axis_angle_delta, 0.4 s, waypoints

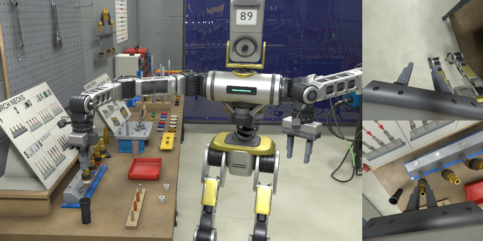R 542 -451 134, 0 0 -100, -99 -10 0, 15. L 375 223 182, 0 0 -100, -46 -89 0, 47. Base. Camera 1493 156 618, -92 -27 -29, -28 96 1

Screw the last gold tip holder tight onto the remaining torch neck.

right position: 0.0 0.0 0.0; rotation: 0.00 0.00 -1.00 49.1; gripper: 0.0
left position: 0.0 0.0 0.0; rotation: -0.42 -0.90 0.06 0.4
base: 0.0 0.0 0.0
